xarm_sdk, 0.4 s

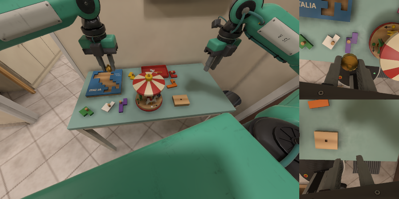R 386 -432 229, 0 0 -100, -5 -100 0, 27. L 525 1 249, 0 1 -100, -32 -95 -1, 28. Camera 123 -29 512, 55 -22 -81, -37 -93 0
right.set_servo_cartesian([385.6, -431.7, 229.5, -180.0, 0.2, -2.9])
right.set_gripper_position(207)
left.set_servo_cartesian([524.9, 1.1, 248.6, -179.7, 0.1, -18.7])
left.set_gripper_position(216)

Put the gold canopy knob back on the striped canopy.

right.set_servo_cartesian([385.5, -431.5, 229.6, -180.0, 0.2, -2.9])
left.set_servo_cartesian([505.0, -59.4, 259.1, -180.2, 0.2, -19.1])
left.set_gripper_position(156)
